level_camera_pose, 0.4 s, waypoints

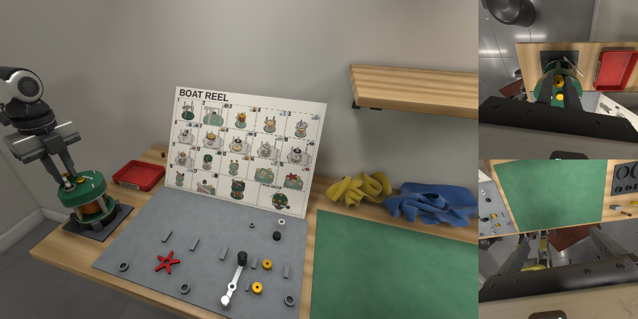R 396 119 159, 0 100 0, 97 0 -23, 110. L -405 344 421, 0 100 0, 52 0 85, 19. Base. Head 13 36. Camera 481, 0 58 81, 100 0 0
R599530290500600500597500477110 L399586355500600500552500585019 B500500500 E500500

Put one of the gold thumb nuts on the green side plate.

L399587355500600500599500512000
